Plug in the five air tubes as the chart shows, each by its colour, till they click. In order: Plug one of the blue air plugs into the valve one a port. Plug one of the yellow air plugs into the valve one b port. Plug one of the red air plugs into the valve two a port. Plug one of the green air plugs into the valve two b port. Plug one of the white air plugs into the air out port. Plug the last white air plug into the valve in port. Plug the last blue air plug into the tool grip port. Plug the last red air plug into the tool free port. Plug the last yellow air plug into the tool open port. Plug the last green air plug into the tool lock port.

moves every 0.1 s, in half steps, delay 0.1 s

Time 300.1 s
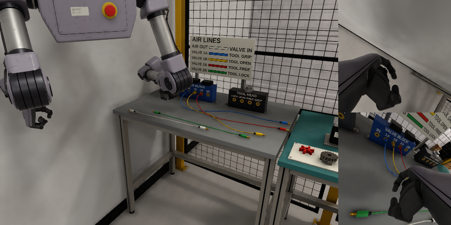C523 R494620574492599493584510554005t515532609i522561610m505543574r489540566l473538560e503567485 L372609493558556560559421517005t516468608i522439609m505456574r489460566l473463560e411548405

R470502481512476491500
R476504486510482494500
R489502493505490497500
hold
hold
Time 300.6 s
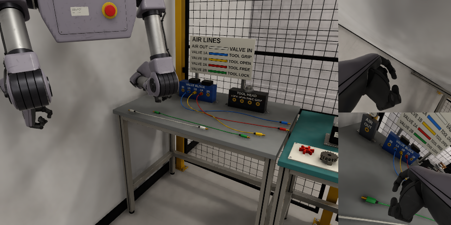C523 R489620571500600500574500568005t515532609i522561610m505543574r489540566l473538560e495566476 L371609493558556560559421517005t516468608i522439609m505456574r489460566l473463560e411548405

hold
R495516503
R490536506500502500500
R488554509
R490560510502504500500
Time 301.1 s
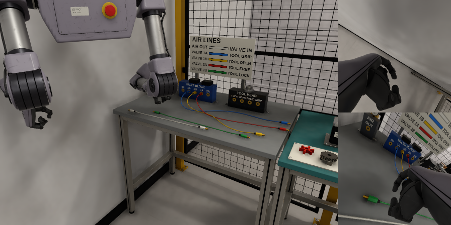C523 R487625572500600500574500567005t515532609i522561610m505543574r489540566l473538560e493567478 L372609493558556560559421517005t516468608i522439609m505456574r489460566l473463560e411548405

R492556506
R495550505
R500540502
R502534500
R502518500500500500500
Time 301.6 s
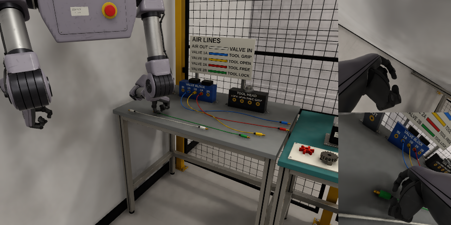C523 R486638573500600500575500566005t515532609i522561610m505543574r489540566l473538560e491568481 L372609493558556560559421517005t516468608i522439609m505456574r489460566l473463560e411548405

R500506500
hold
hold
Rt500503500i500497500
Rt500504500i499495500
R498502500
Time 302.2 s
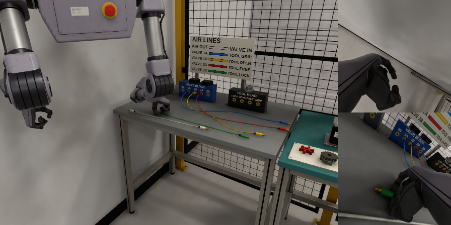C523 R486640573500600501575500566002t515534608i522559609m505543574r489540566l473538560e491568482 L372609493558556560559421517005t516468608i522439609m505456574r489460566l473463560e410548405

Rt500503500i499495500
Rt500503500i499495500
R498502498t501500499i500499499
R498502498t502505497i500496496m500500498r500500498l500500498
Rt502509495i500492494m500500497r500500497
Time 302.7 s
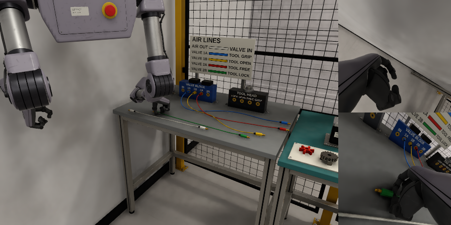C523 R486640573500600501575500566000t515536608i522555609m505543574r489540566l473538560e491568481 L372609493558556560559421517005t516468608i522439609m505456574r489460566l473463560e410548405

Rt501511495i499490494m500500497r500500497l500500497
Rm500500497r500500497
R500486502m500500497r500500497l500500498
R500464500m500500497r500500497l500500498
R509448504498506502500i499491495m500500497r500500497l500500498
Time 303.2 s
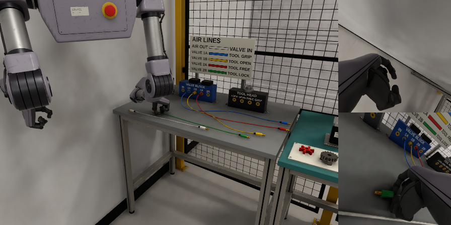C523 R486638573500600500575500566000t514538607i521553608m505543569r489540561l473538556e491568481 L371609493558556560559421517005t516468608i522439609m505456574r489460566l473463560e410548405

R524442510495514503500m500500497r500501497l500500498
R541450520493524505500
R554468525492532508500t503510496i499490495m500500497r500501498l500501498
R560484526491536510500
R562492526490536510500
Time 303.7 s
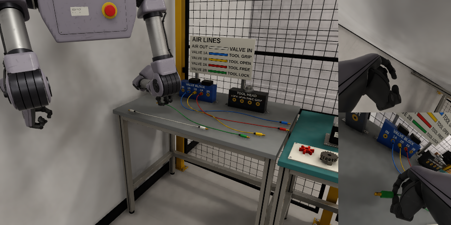C523 R495627577494600496586507550000t514538607i521553609m505543565r488541557l473538553e503568490 L371609493558555560559421517005t516468608i522439609m505456574r489460566l473463560e410548405

R562494526491538510500t503511495i499490494m500501499r500501499l500501499
R563494529493538511500
R562494525493536511500
R562494525493536511500m500501499r500501500l500501499
R562494525495536513500
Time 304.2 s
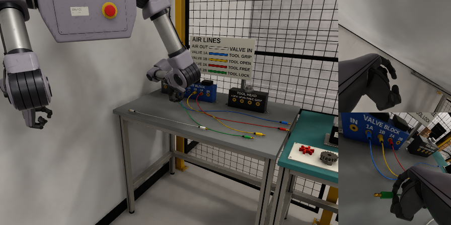C523 R510625583482598494597519518000t513538608i521552609m505544563r488542556l472539552e523561506 L372609493558555560559421517005t516468608i522439609m505456574r489460566l473463560e410548405

R562494526497536514500
R564494525497536514500
R562494525497536514500
R564500527499536514500
R567506530501536513500
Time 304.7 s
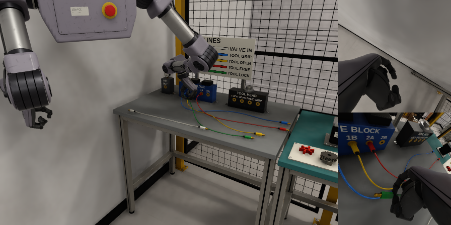C523 R526624590469595499594531485000t513538608i521552609m505545562r488543556l472540551e541546519 L372609493558555560559421517005t516468608i522439609m505456574r489460566l473463560e410548405

R562512526502532511500
R549516519500524508500
R532514512501514506500
R515506506
R504500501500502500500
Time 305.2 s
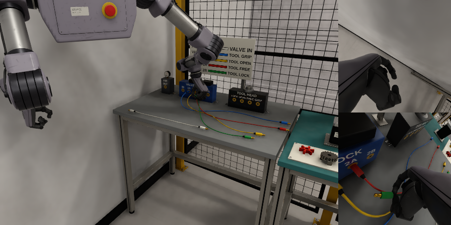C523 R538627596462592508586538466000t513538608i521552609m505545562r488543556l472540551e544541525 L371609493558556560559421517005t516468608i522439609m505456574r489460566l473463560e410548405

hold
hold
hold
R507506497502510509500
R515508497502522519500
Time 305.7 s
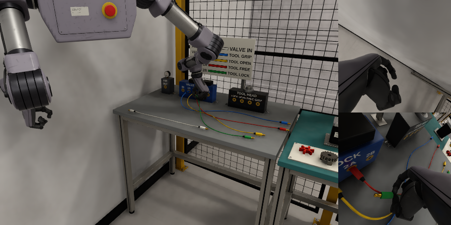C523 R539627596460591509584540463000t513538608i521552609m505545562r488543556l472540551e545540525 L371609493558556560559421517005t516468608i522439609m505456574r489460566l473463560e411548405

R521508497501528523500
R519504498501528523500
R515504499501530523500
R515504499501528523500
R512504501503528523500
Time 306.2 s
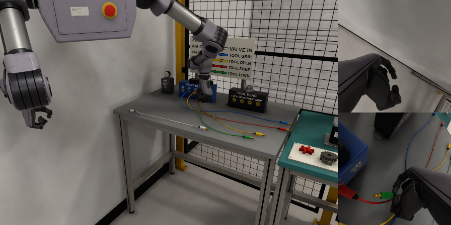C523 R542629596446581522561556444000t513538608i521552609m505545562r488543556l472540551e549532528 L372609493558555560559421517005t516468608i522439609m505456574r489460566l473463560e410548405

R512502503503528523500
R511502507501528523500
R508500508500528525500
R506500510500528525500
R508500510501528523500
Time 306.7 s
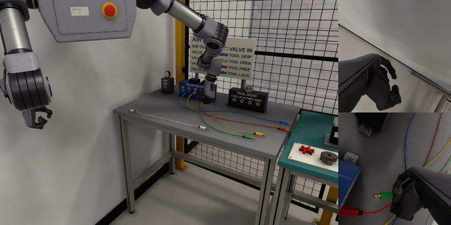C523 R545629599438568539532567433000t513539608i521552609m505545562r488543556l472540551e550530531 L372609493558556560559421517005t516468608i522439609m505456574r489460566l473463560e410548405

R506498512503528523500
R501498513501526521500
R502498509501516513500
hold
hold
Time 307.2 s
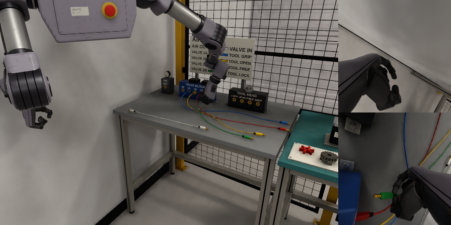C523 R545628602437558551509571430000t513539608i521552609m505545562r488543556l472540551e549531533 L371609493558556560559421517005t516468608i522439609m505456574r489460566l473463560e410548405

R500500500500500500500
R500500502
R506500510500498500500
R513500515
R514500522500498500500
R514502520
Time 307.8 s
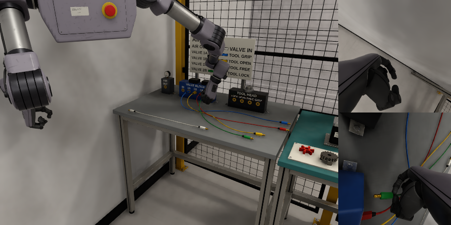C523 R547628604436558550510571430000t513539608i521552609m505545562r488543556l472540551e546533536 L371609493558556560559421517005t516468608i522439609m505456574r489460566l473463560e411548405

R511502517
R508500512
R506500510
R505500507
R505500507
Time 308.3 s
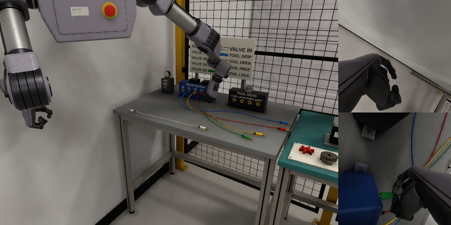C523 R549628607436558550510571430000t513539608i521552609m505545562r488543556l472540551e541536541 L372609493558556560559421517005t516468608i522439609m505456574r489460566l473463560e411548405

R506500508502498498500
R505500507508492492500
R505500505515486487500
R507498506520484484500
R506496508520484484500
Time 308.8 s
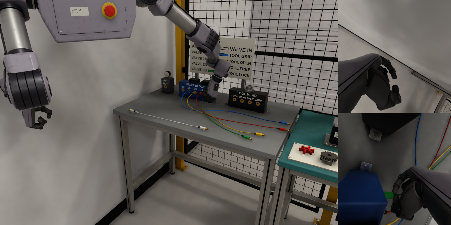C523 R550628608436559550519575437000t513539608i521553609m505545562r488543556l472540551e544535538 L371609493558556560559421517005t516468608i522439609m505456574r489460566l473463560e410548405

R506494510520482486500
R508492512517484488500
R507492514512490491500
R509492516
R510488519
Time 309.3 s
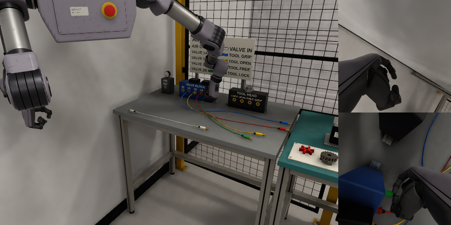C523 R551628609436559550534580450000t514539608i521553609m505545562r488543556l472540551e547532534 L371609492558556560559421517005t516468608i522439609m505456574r489460566l473463560e410548405

R512484521
R512482521
R510486519
R508490518t503510495i499487492
R506494518
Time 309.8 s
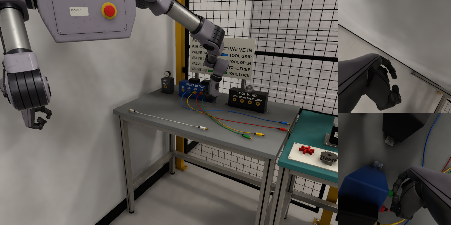C523 R551627610436558550534580450000t514540607i521554610m505545562r488543556l472540551e547532535 L371609492558556560559421517005t516468608i522439609m505456574r489460566l473463560e410548405

R509498516
R511500515
R513496513
R516490512
R516486512
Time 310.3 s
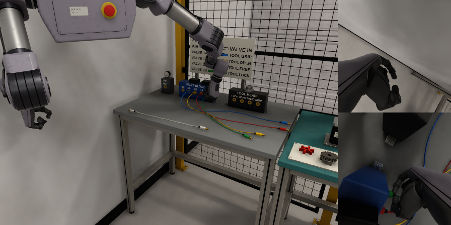C523 R552628610436558550534580450000t514539608i521553610m505545562r488543556l472540551e546533535 L371609492558556560559421517005t516468608i522439609m505456574r489460566l473463560e410548405

R511484513
R506492510
R502500502
R497500497
R494500492
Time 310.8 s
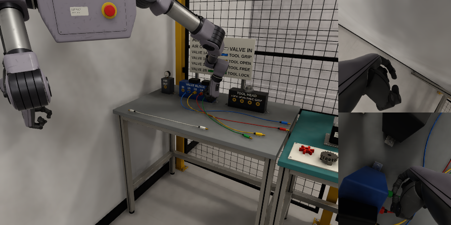C523 R552628610436558550534580451000t514539608i521553610m505545562r488543556l472540551e548532534 L371609493558556560559421517005t516468608i522439609m505456574r489460566l473463560e411548405

R494500492
hold
hold
R498502498t502511494
R500500498498500502500t501507496i499492494m500499503r500499502l500499502
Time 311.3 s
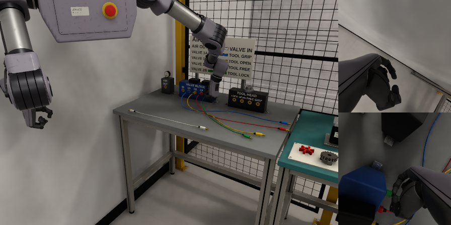C523 R551627610436558551535580451000t515539608i521553610m505545562r488543556l472540551e548531533 L372609493558555560559421517005t516468608i522439609m505456574r489460566l473463560e411548405

R511488486496500501500t501499499i500501498m500498507r500499505l500499504
R518470473492498498500t501493500i501507499m500500508r500497509l501497506
R510446467485490494500t501493501i501507500m500499508l501498506
R487432468479482493500t500494501m500500505r500499505
R459448466475474492500m500500503l500500502
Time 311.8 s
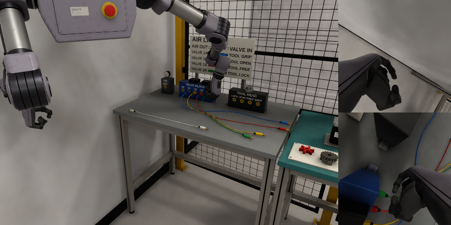C523 R553620604436564543539575446004t516533609i522560610m505543572r489540565l473537558e556516535 L372609493558555560559421517005t516468608i522439609m505456574r489460566l473463560e410548405

R439474461478470491500
R431492462482466490500
R435498469486466489500
R442502476491466488500
R445502479495464487500
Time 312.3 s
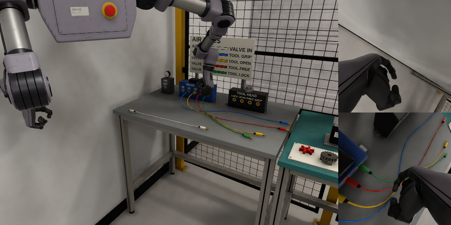C523 R538615594435575513560561449006t516531609i522561610m505544574r489540566l473537559e557511536 L372609493558556560559421517005t516468608i522439609m505456574r489460566l473463560e411548405

R447504482499464485500
R451504483501466486500
R451502483504466484500
R451502483506466483500
R451502483508466481500
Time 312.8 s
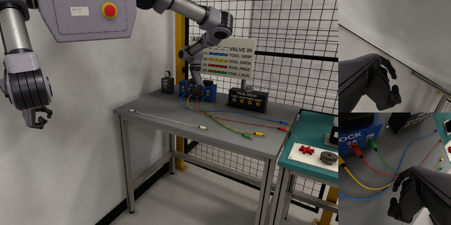C523 R525616589446584494581551472006t516531609i522561610m505544574r489540566l473537559e554524528 L372609493558556560559421517005t516468608i522439609m505456574r489460566l473463560e411548405

R449504482510468482500
R445504479511470480500
R440506476513470480500
R434506473515470481500
R431506470515472479500
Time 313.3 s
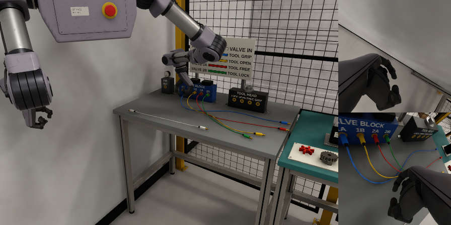C523 R512617583463593490593537502006t516531609i522561610m505544574r489540566l473537559e538549512 L372609493558556560559421517005t516468608i522439609m505456574r489460566l473463560e411548405

R429504469515472479500
R427504469513470478500
R431504470513470478500
R434506473511470478500
R439506478509470478500
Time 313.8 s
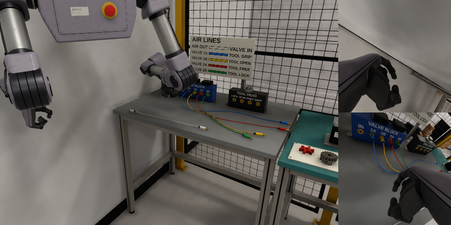C523 R495617576484599495594517530006t516531609i522561610m505544574r489540566l473537559e503568491 L371609493558556560559421517005t516468608i522439609m505456574r489460566l473463560e411548405

R443506481509470478500
R455506483508476483500
R469506485505482487500
R485502493
R494502499500496498500
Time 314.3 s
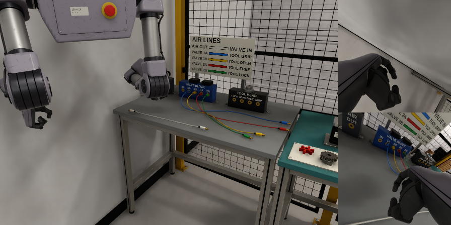C523 R484618572500600500587500550006t516531609i522561610m505544574r489540566l473537559e484569480 L372609493558556560559421517005t516468608i522439609m505456574r489460566l473463560e411548405

hold
hold
B500500501
B500501510
B499502527
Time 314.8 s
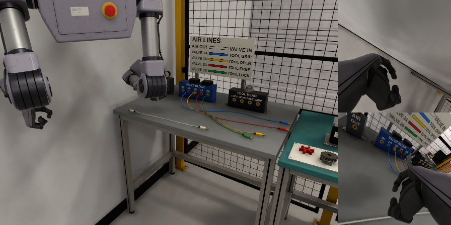C523 R483618572500600500586500551006t516531609i522561610m505544574r489540566l473537559e484569481 L371609493558556560559421517005t516468608i522439609m505456574r489460566l473463560e411548405

B499503545
B498504557
B498504564
B498504561
B499503553
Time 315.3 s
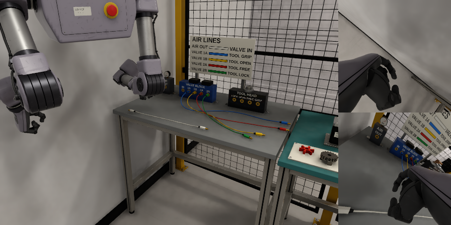C523 R463618578501600500575500566006t516531609i522561610m505544574r489540566l473537559e480569489 L368609480546555569555421527005t516468608i522439609m505456574r489460566l473463560e424548400

B499502540
B500501521
hold
hold
hold
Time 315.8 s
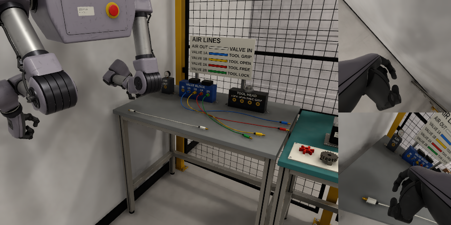C523 R452618580500600500569500573006t516531609i522561610m505544574r489540566l473537559e478569492 L367609473539555574552421532005t516468608i522439609m505456574r489460566l473463560e429548399

hold
hold
R498518502
R495538503500502500500
R490556506
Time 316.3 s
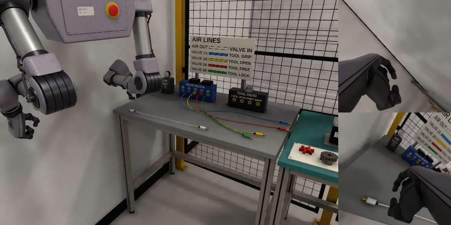C523 R452621580500600500569500573006t516531609i522561610m505544574r489540566l473537559e478569493 L367609473539556573552421532005t516468608i522439609m505456574r489460566l473463560e429548399

R488568506502504500500
R491564504
R496554501
R498542502
R500534500
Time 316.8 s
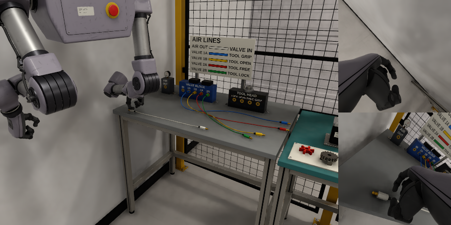C523 R450636581500600500570499571006t516531609i522561610m505544574r489540566l473537559e476570496 L367609473539556573552421532005t516468608i522439609m505456574r489460566l473463560e429548399

R500520498
hold
Rt500501500
R500500500
Rt500503500i500498500
Rt500505500i500495500
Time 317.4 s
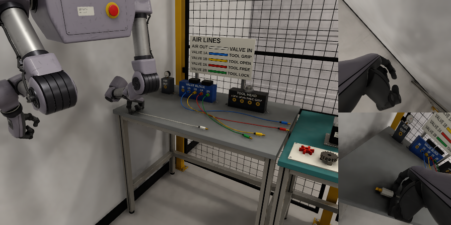C523 R450640581500600501570499571005t516532609i522561610m505544574r489540566l473537559e476570497 L367609473539556573552421532005t516468608i522439609m505456574r489460566l473463560e429548399

Ri500495500
Rt500503500i500495500
Rt500503500i500494500
Rt500500499i500498499
Rt501505497i500495496m500500498r500500498l500501499
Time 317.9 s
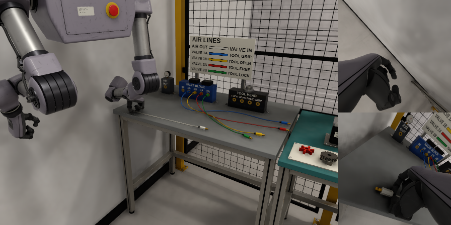C523 R450639581500600501570499571000t516536609i521555611m505544574r489540566l473537559e476570497 L367609473539556573552421532005t516468608i522439609m505456574r489460566l473463560e429548399

Rt501509494i499492493m500500497r500500497l500500497
Rt501511494i499491493m500500497r500500497
Rt502511495i499490494m500500497r500500497l500500498
R500496500t502508497i499491496m500500497r500500497l500500498
R500478500t502504499i500495498m500500497r500500497l500500498
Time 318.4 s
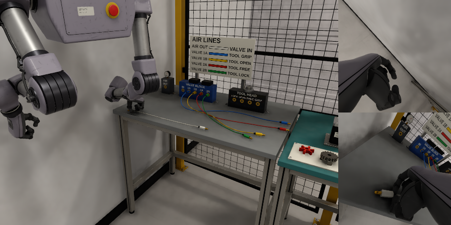C523 R450640581500600501570499571000t514538607i521553608m505544570r489540562l473538556e476570497 L367609473539556573552421532005t516468608i522439609m505456574r489460566l473463560e429548399

R502456502498502502500i500496498m500500497r500500497l500500498
R507444514495510503500i500495498m500500497r500501497l500501498
R512442529495518503500t502505498m500500497r500501497l500501498
R518456547493526505500t502506497i500493496m500500497l500501498
R522476558492532506500t502508496i499492495r500501498
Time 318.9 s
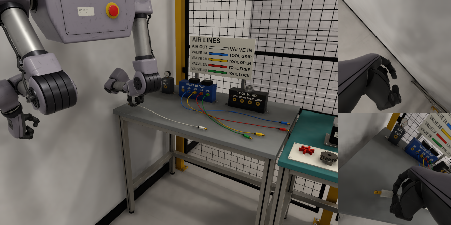C523 R452628584498600498576503564000t515537608i521553609m505544565r488541557l473538553e478571503 L367609473539555573552421532005t516468608i522439609m505456574r489460566l473463560e429548399

R525488563492534508500t502509496i499491495m500501498l500501499
R525492563492536508500t502510495i499490494r500502499
R523496561492536508500t503511495i499489494l500501499
R523496561491534510500
R525494561493534511500
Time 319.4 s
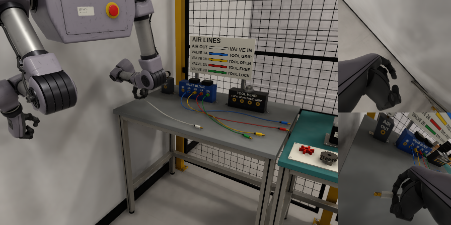C523 R457625600488599493592514537000t514538608i521552609m505545563r488543556l472540551e484570527 L367609473539555573552421532005t516468608i522439609m505456574r489460566l473463560e429548399

R525494559494534509500t503512494i499489493
R523494559496534509500
R523496559497534512500
R525496559497536512500
R523496559497534512500
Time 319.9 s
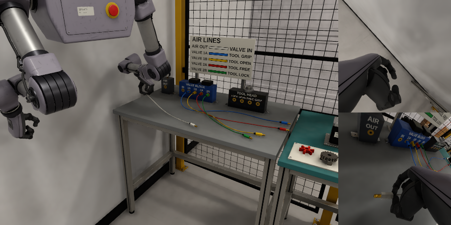C523 R463624616476597495597524506000t513538608i521552609m505545563r488543556l472540551e488564546 L367609473539555573552421532005t516468608i522439609m505456574r489460566l473463560e429548399

R521496560499534512500
R523498561499534512500
R525504563499534512500
R525512563502532511500
R520516556502526509500
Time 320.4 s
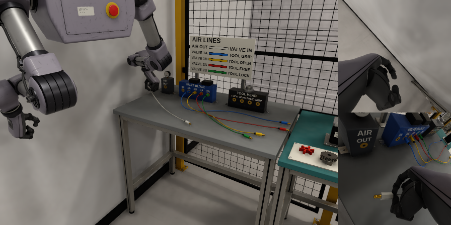C523 R469625633465594502590535475000t513538608i521552609m505545563r488543556l472540551e487557561 L367609473539555573552421532005t516468608i522439609m505456574r489460566l473463560e429548399

R515514540501518506500
R510508521502510502500
hold
Rt503508497i499492496
Rt503505498i500495497l500501500
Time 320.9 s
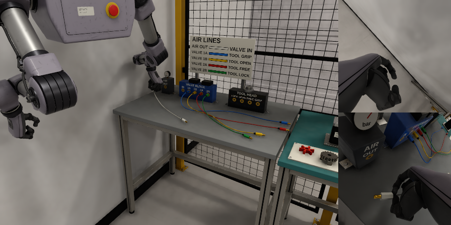C523 R471627640462592508586538465000t513538608i521552609m505545563r488543556l472540551e484555566 L367609473539556573552421532005t516468608i522439609m505456574r489460566l473463560e429548399

hold
Rt503506498
hold
R504502499501506506500
R513506499501518515500
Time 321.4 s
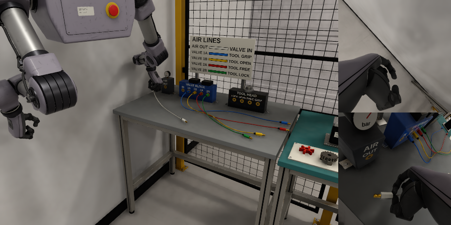C523 R471627640462592508585539465000t514538608i521553610m505545563r488543556l472541551e485555566 L367609473539556573552421532005t516468608i522439609m505456574r489460566l473463560e429548399

R519506498501526521500t503507497i500494496
R519506496501530523500
R517504498501530523500t503508496i500492495
R516504500500530525500t503506497i500494496
R516502502500528525500t503508496i500492495
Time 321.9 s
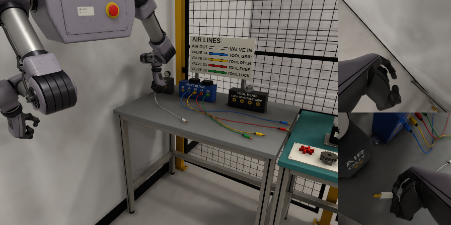C523 R475628640449583520566553447000t514538608i521553610m505545563r488543556l472541551e497550566 L367609473539555573552421532005t516468608i522439609m505456574r489460566l473463560e429548399

R514502503503528523500t503509496i499491495
R513502505503530523500t503510495i499490494
R511502507501530523500t503511494i499490493
R510500509500528525500t503512494i499489493
R508498510502528525500t503510495i499490494
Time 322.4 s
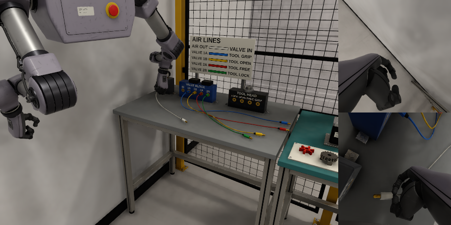C523 R478628642440571537537565434000t514538608i521552610m505545563r488543556l472541551e506546565 L367609473539555573552421532005t516468608i522439609m505456574r489460566l473463560e429548399

R508498512501528523500t503509496i499491495
R503498513501528523500t503510495i499490494
R501498513502522519500i499491494
Rt503508496i499492495
R502500500500504502500t503507497i500493496
